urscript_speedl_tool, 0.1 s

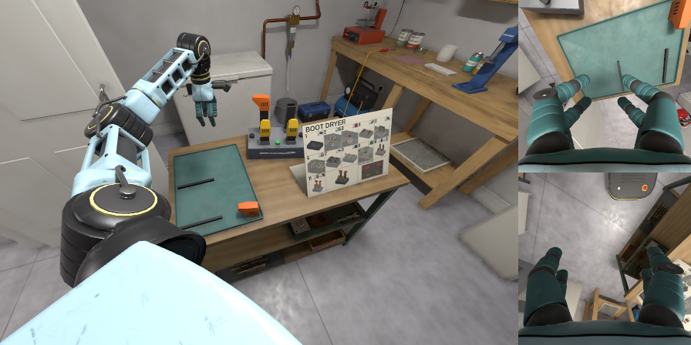R 414 290 -10, 0 100 0, -74 0 67, 112, tips 19 -66 131, 19 66 131, -19 66 131, -19 -66 131. L -183 379 605, -2 100 1, 5 1 -100, 41, tips 19 30 131, 19 -28 130, -19 -28 130, -19 28 131. Base. Head 42 48. Camera 673, 0 75 67, 100 0 0

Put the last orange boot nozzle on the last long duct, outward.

speedl(in_tool([0.000, 0.000, 0.000, 0.00, 0.00, 0.00]), a=5) # right
rq_move(0) # right
set_thumb([0.000, 0.000, 0.000]) # right
set_index([0.000, 0.000, 0.000]) # right
set_middle([0.000, 0.000, 0.000]) # right
set_ring([0.000, 0.000, 0.000]) # right
speedl(in_tool([0.093, 0.158, 0.102, -0.05, -0.03, -0.04]), a=5) # left
rq_move(144) # left
set_thumb([0.000, 0.000, 0.000]) # left
set_index([0.000, 0.000, 0.000]) # left
set_middle([0.000, 0.000, 0.000]) # left
set_ring([0.000, 0.000, 0.000]) # left
set_base([0.000, 0.000, 0.00])
set_head([0.00, 0.00])
